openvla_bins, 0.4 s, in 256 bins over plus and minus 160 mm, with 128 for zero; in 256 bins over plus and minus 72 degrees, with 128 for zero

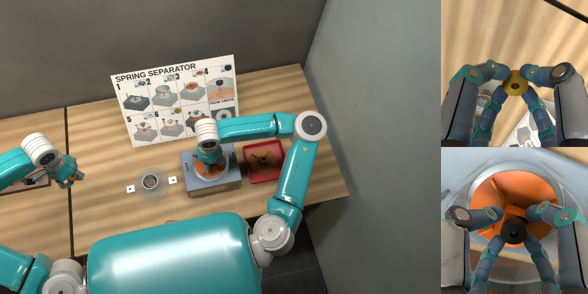R -36 48 1201, 1 41 91, 97 21 -10, 34, tips 0 -24 123, 24 0 123, 0 24 123, -24 0 123. L -463 93 1105, 1 40 92, -99 -15 7, 20, tips 0 16 122, 15 0 122, 0 -17 122, -18 0 122. Base. Camera 1246, -1 -40 -92

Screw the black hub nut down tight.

128 128 128 127 97 56 69 128 128 128 128 128 128 128 128 128 128 128 128 128 128 128 128 128 128 11 128 128 128 128 128 128 128 128 127 127 128 128 128 128 128
